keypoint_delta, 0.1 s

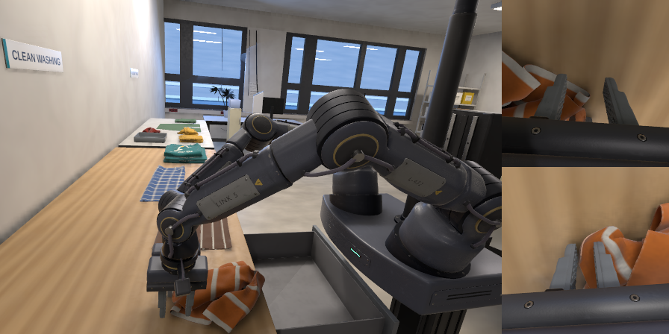R -153 504 589, -1 100 -5, 98 2 21, 18. L -125 456 478, -8 99 9, -98 -6 -21, 40. Base. Camera 1318, 2 28 96, 100 -7 0

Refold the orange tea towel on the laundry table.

R503503500505500502496500501 L500500500
